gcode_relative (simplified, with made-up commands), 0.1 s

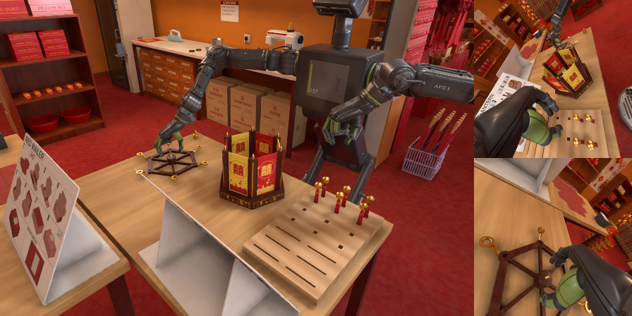R 563 -419 27, 0 0 -100, 85 -52 0, 60, tips 15 10 124, 24 85 126, 6 84 125, -10 40 66, -21 39 59. L 399 217 238, 0 1 -100, -49 87 1, 24, tips 15 -27 124, 24 -67 125, 6 -66 126, -10 -40 66, -22 -39 60. Base. Camera 1169 530 626, -63 -59 -50, -68 73 0

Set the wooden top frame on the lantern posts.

T1 G91 G1 X0.2 Y-0.2 Z-8.7 A0.0 B0.0 C0.0 S60.0
T2 G91 G1 X0.0 Y0.0 Z0.0 A0.0 B0.0 C0.0 S24.3
